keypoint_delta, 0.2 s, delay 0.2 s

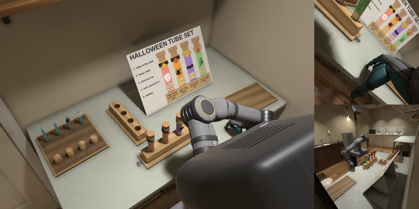R 335 939 681, 2 100 -5, -52 5 86, 55, tips 13 -7 104, 12 85 105, 5 36 62. Base. Camera 960, 0 74 67, 100 0 0

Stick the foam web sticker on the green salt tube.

R502492501t500500500i500500500m500500500 B500500500
